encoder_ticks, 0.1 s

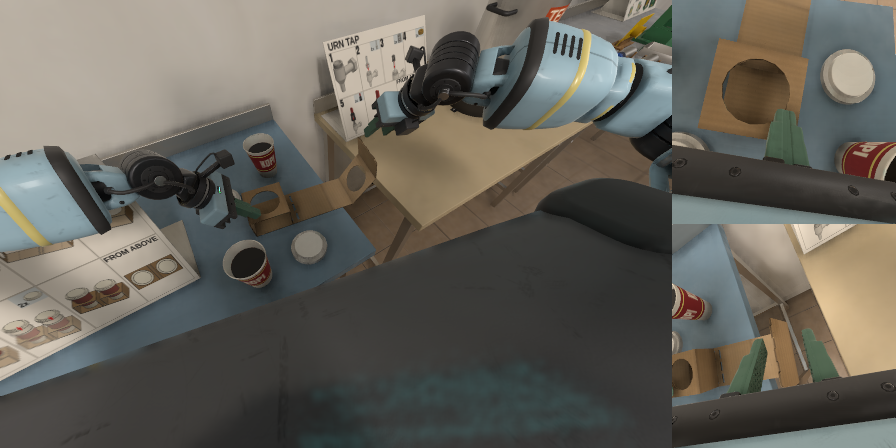R joints 111 62 -90 113 -111 60 57, 562 -272 181, 54 19 -82, 5 -98 -19, 40. L joints 113 35 -110 98 -73 42 -35, 502 62 78, 3 -53 -85, -100 -4 -1, 0. Torso joints 445. Base. Head -19 59. Camera 154 -23 523, 49 -17 -86, -33 -94 0
3310,2751,1021,3334,779,2734,2698,40,3336,2445,795,3165,1213,2525,1652,0,445,0,0,2048,1827,2718

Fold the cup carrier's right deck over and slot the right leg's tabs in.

3245,2819,1050,3284,931,2582,2579,40,3331,2441,790,3160,1210,2527,1652,0,445,0,0,2048,1827,2718
